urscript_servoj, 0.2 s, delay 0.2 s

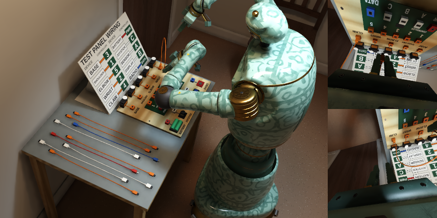R joints 129 53 -111 123 106 -87 97, 521 -226 250, 41 0 -91, 2 100 1, 20. L joints 81 8 -84 108 79 -127 135, 505 -32 141, 59 1 -81, 1 100 2, 12. Torso joints 231. Base. Camera 60 1255 1433, 21 -62 -76, -91 -41 9
servoj([2.2550, 0.9254, -1.9366, 2.1415, 1.8429, -1.5177, 1.6979]) # right
rq_move(209) # right
servoj([1.4200, 0.1333, -1.4724, 1.8763, 1.3800, -2.2192, 2.3521]) # left
rq_move(227) # left
set_torso([0.231])
set_base([0.000, 0.000, 0.0000])

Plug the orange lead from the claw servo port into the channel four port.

servoj([2.2631, 0.9343, -1.9365, 2.1398, 1.8541, -1.5271, 1.6888]) # right
servoj([1.3126, 0.1324, -1.5351, 1.7733, 1.1348, -2.0194, 2.2180]) # left
rq_move(255) # left
set_base([0.000, 0.000, 0.0001])
